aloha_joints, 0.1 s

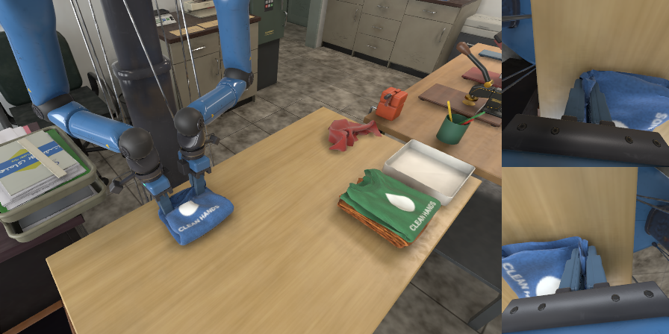R joints -27 -27 122 2 -88 -72, 269 -110 19, 9 9 -99, -98 -15 -10, 11. L joints -54 -17 115 -3 -92 -27, 250 -2 18, 11 -6 -99, 98 16 10, 11. Torso joints 724. Base. Camera 851 -196 650, -63 40 -66, 54 84 0
[-0.950, -0.290, 2.007, -0.054, -1.603, -0.464, 0.11, -0.463, -0.468, 2.132, 0.042, -1.542, -1.265, 0.12, 0.724, 0.000, 0.000, 0.000]

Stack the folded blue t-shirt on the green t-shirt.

[-0.965, -0.296, 2.053, -0.088, -1.637, -0.449, 0.05, -0.465, -0.483, 2.182, 0.035, -1.552, -1.263, 0.06, 0.723, 0.000, 0.000, 0.000]
